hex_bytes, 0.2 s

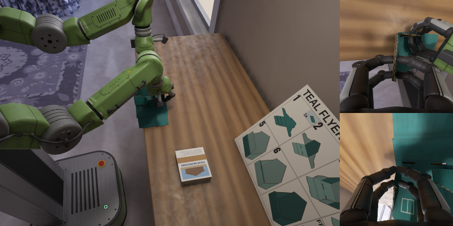R -17 626 598, 17 91 38, -98 21 -8, 0, tips 19 -5 143, 18 6 144, -18 12 143, -18 -10 145. L -86 546 666, 3 99 -16, 15 -16 -98, 0, tips 19 5 128, 18 -9 129, -18 -9 129, -18 6 127. Base. Camera 1406, 1 78 63, 100 -1 0

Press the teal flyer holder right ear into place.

8548047AF8088527F3FFF8007ED7FF80083380D8008198048007BA811800800800800800800FFF800800800800800800800800800800800800800800800
